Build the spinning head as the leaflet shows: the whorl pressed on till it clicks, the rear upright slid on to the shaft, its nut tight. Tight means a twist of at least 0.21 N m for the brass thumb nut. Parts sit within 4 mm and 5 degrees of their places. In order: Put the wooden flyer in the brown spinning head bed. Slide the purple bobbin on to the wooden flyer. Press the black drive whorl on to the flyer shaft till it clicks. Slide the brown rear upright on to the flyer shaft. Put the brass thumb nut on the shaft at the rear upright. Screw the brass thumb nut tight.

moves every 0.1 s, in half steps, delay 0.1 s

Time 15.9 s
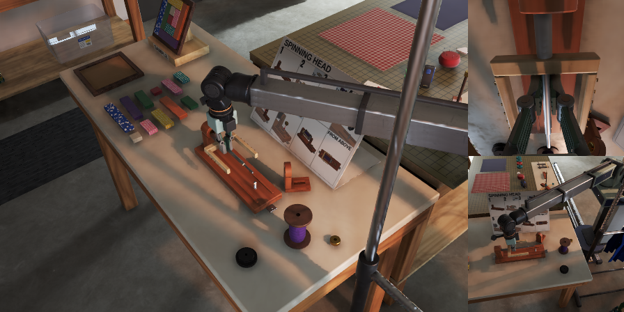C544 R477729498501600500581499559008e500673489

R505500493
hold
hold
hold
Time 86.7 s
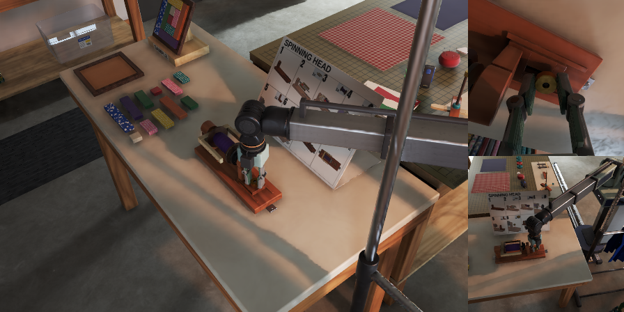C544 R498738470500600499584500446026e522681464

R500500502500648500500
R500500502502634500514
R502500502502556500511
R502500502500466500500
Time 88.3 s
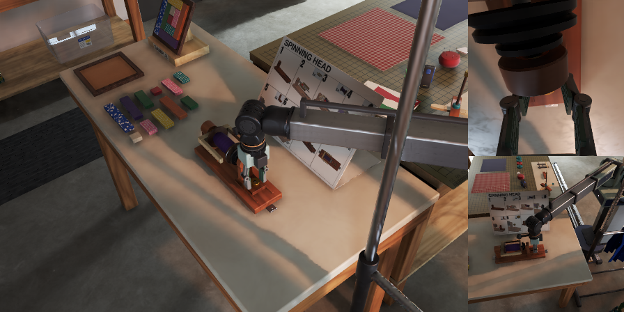C544 R498738471500600500581500558037e522681464

R500500500500352500500
R500500500500352500500
R500500500500352500500
R500500500500352500500
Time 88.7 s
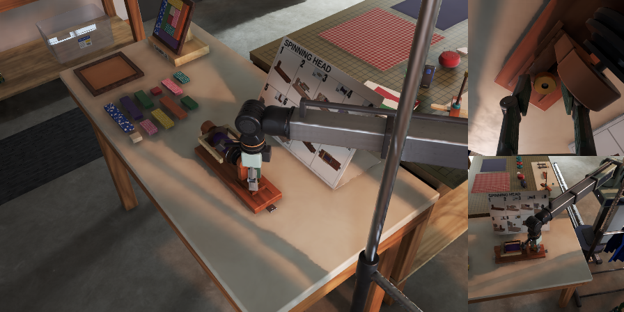C544 R498738471500600500511500599037e522681464

R500500500500352502500
R500500500500352502500
R500500500500352502500
R500500500502354500500
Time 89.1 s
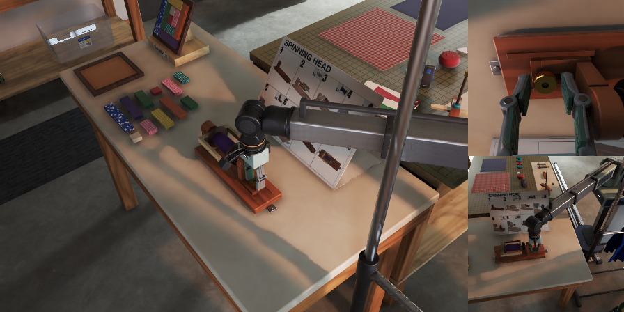C544 R498738471500600500433500575037e522681464

R500500500502354500500
R500500500502360500500
R500500500500398500500
hold
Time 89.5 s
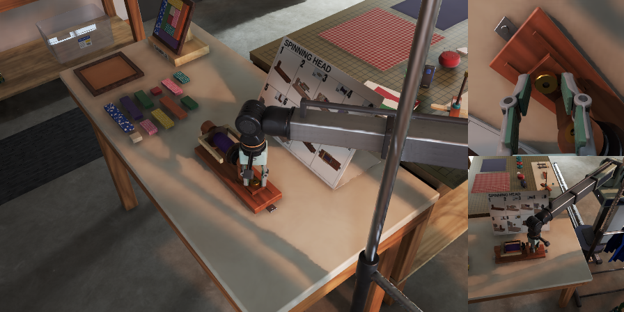C544 R498738471500600500400500502037e522681464

R500500500500480500500
hold
hold
hold
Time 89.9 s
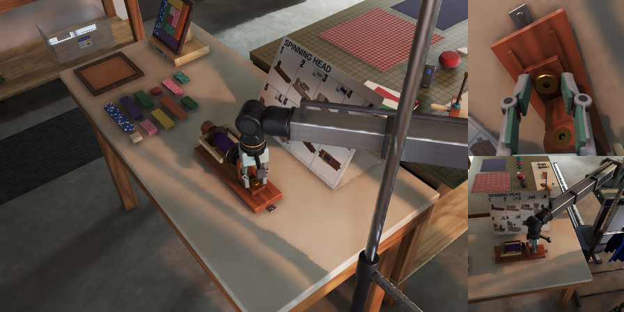C544 R498738471500600500403500477037e522681464

R500500500500546500477
R500500500500592500500
R500500500500630500500
R500500500500644500500
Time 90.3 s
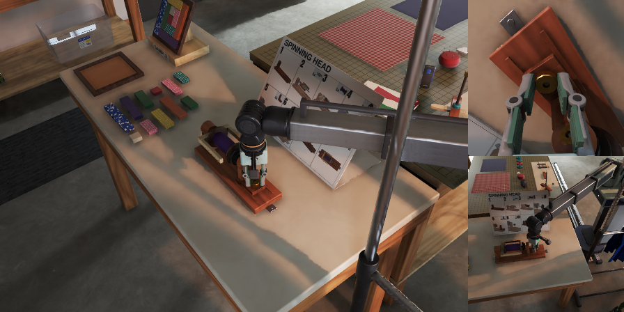C544 R498738471500600500400500506026e522681464

R500500500500648500500
R500500500500648500500
R498500500500648500500
R498500500500648500500
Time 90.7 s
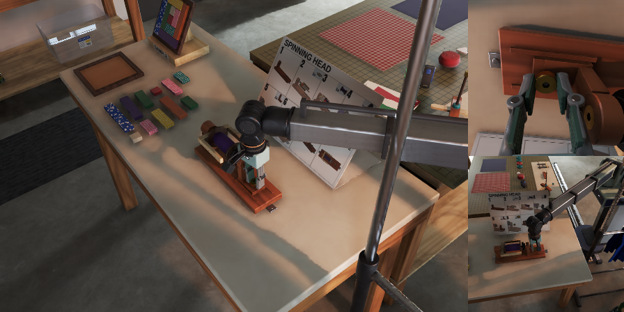C544 R498738471500600500437500577026e522681463

R498502500500648500500
R498502500500648502500
R498502500500648502500
R498502500500648502500
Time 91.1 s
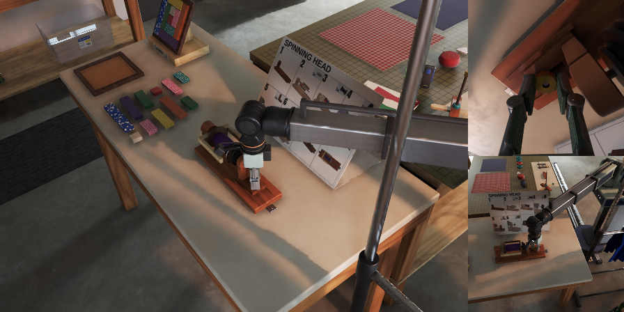C544 R498738471500600500515500599026e522681463

R498502502498648500500
R500502502500648500500
R500502502500648500500
R500502502500648500500
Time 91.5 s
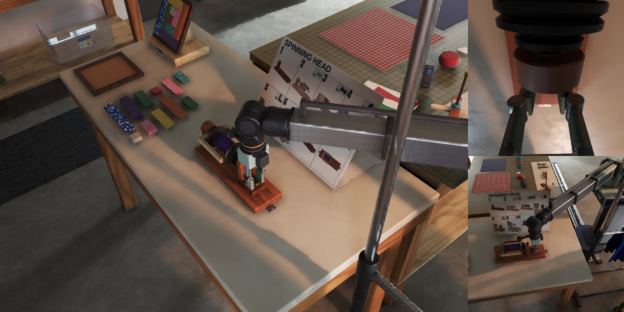C544 R498738471500600500584500555025e522681463

R500502502500648500500
R500502502500648502500
R500502502500648502500
R500502502500648500500
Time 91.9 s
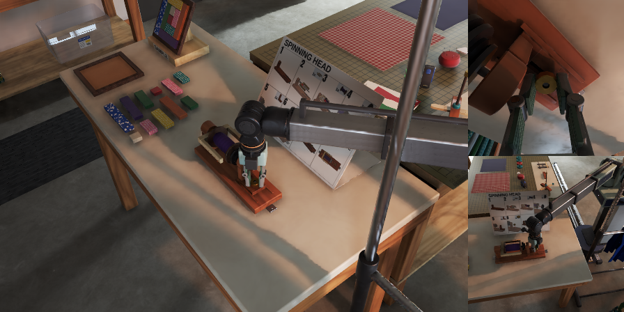C544 R498738470500600500597500475025e521681463

R500502502500648500500
R502502502500648500500
R502502502500648500500
R502500502500634500514
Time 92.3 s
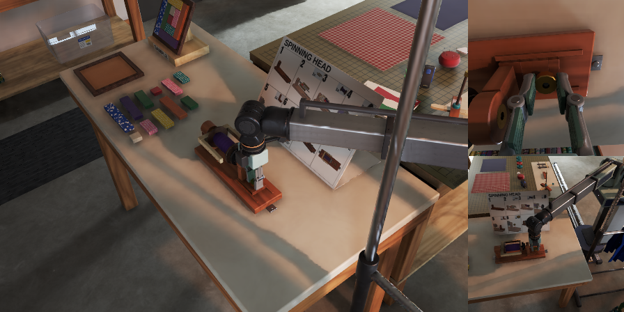C544 R497738471500600500546500411025e521681464

R502500502500556500512
R502500502500466500500
R502500500500394500500
R500500500500362500500
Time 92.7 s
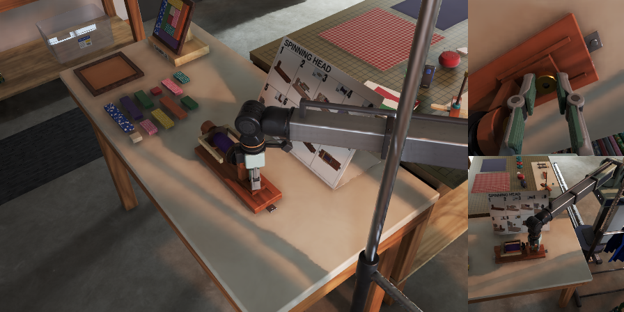C544 R497738471500600500522500402025e522681464

R502500500500352500500
R502500502500350500500
R500500500500352502500
R500500500500352502500
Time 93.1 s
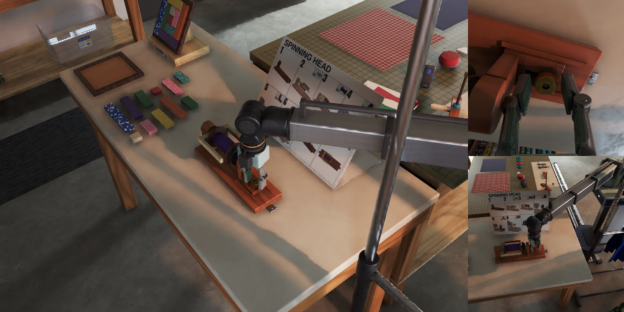C544 R498738471500600500586500450037e522681464

R498500500500352500500
R500500500500352500500
R498500500500352500500
R500500500500352500500
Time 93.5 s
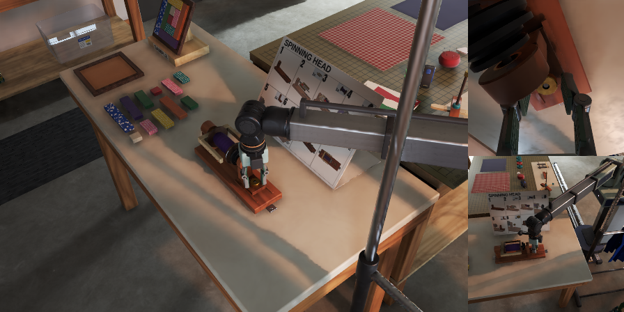C544 R498738471500600500595500530037e522681464

R500500500500352500500
R500502500502352500500
R500502500500352500500
R500500500500352500500
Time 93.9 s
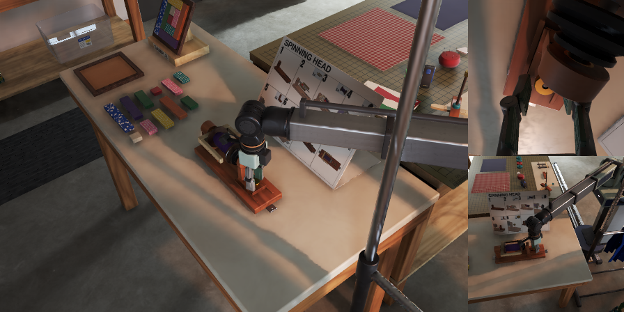C544 R498738471500600500541500591037e522681464

R500500500500352500500
R500500500500352500500
R500500500500352500500
R500500500500352500500
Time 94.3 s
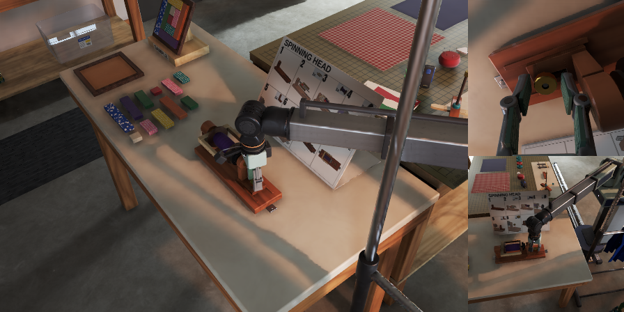C544 R498738471500600500460500592037e522681464

R500500500500352500500
R500500500500352500500
R500500500500352500500
R500500500500360500500
